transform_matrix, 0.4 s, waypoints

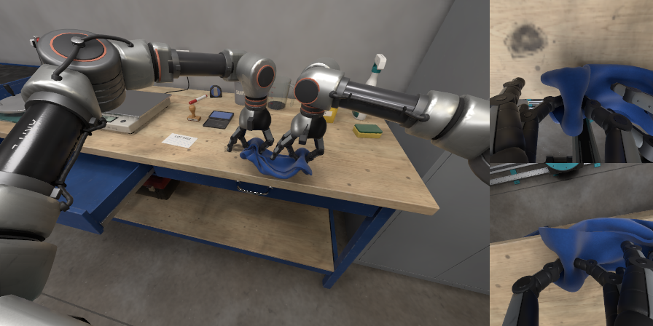R 620 -30 232, 0 0 -100, 9 100 0, 9, tips 0 -17 144, 23 82 144, 0 10 143, -23 80 144. L 630 117 233, 3 0 -100, -8 -100 0, 15, tips 0 19 143, 23 -78 145, 0 -13 144, -23 -77 145. Base. Camera 131 20 602, 74 19 -65, 25 -97 0
right matrix: -0.996 0.087 -0.002 0.620 0.087 0.996 0.002 -0.030 0.003 0.001 -1.000 0.232; gripper: 0.009; thumb: 0.000 -0.017 0.144; index: 0.023 0.082 0.144; middle: 0.000 0.010 0.143; ring: -0.023 0.080 0.144
left matrix: 0.996 -0.081 0.035 0.630 -0.081 -0.997 0.000 0.117 0.035 -0.003 -0.999 0.233; gripper: 0.015; thumb: 0.000 0.019 0.143; index: 0.023 -0.078 0.145; middle: 0.000 -0.013 0.144; ring: -0.023 -0.077 0.145
base: 0.000 0.000 0.000

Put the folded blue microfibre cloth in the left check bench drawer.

right matrix: -0.994 0.109 0.002 0.571 0.109 0.994 -0.001 0.036 -0.002 -0.001 -1.000 0.238; gripper: 0.000; thumb: 0.000 -0.004 0.138; index: 0.023 0.078 0.145; middle: 0.000 -0.006 0.136; ring: -0.023 0.078 0.146
left matrix: 0.994 -0.048 0.095 0.576 -0.048 -0.999 -0.004 0.187 0.095 -0.001 -0.995 0.239; gripper: 0.001; thumb: 0.000 0.007 0.139; middle: 0.000 0.005 0.136; ring: -0.023 -0.078 0.145
base: 0.000 0.001 0.000
